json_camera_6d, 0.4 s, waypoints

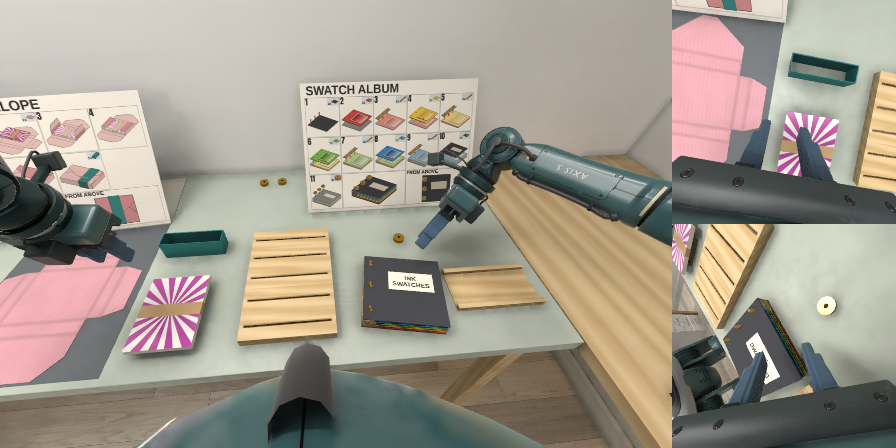R 177 29 563, -53 75 38, 38 -19 91, 44. L -362 49 454, -3 45 89, 100 -1 4, 34. Base. Head -5 45. Camera 490, 0 -71 -71
{"right": {"position": [0.177, 0.029, 0.563], "rotation": [-0.757, -0.628, 0.180, 0.376, -0.193, 0.906], "gripper": 0.044}, "left": {"position": [-0.362, 0.049, 0.454], "rotation": [-0.031, -0.892, 0.450, 0.999, -0.014, 0.042], "gripper": 0.034}, "base": [0.000, 0.000, 0.000], "head": [-0.085, 0.786]}

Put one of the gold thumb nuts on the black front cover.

{"right": {"position": [0.149, 0.000, 0.601], "rotation": [-0.994, -0.101, -0.039, 0.036, -0.642, 0.766], "gripper": 0.045}, "left": {"position": [-0.362, 0.049, 0.453], "rotation": [-0.031, -0.892, 0.450, 0.999, -0.014, 0.041], "gripper": 0.034}, "base": [0.000, 0.000, 0.000], "head": [-0.084, 0.786]}
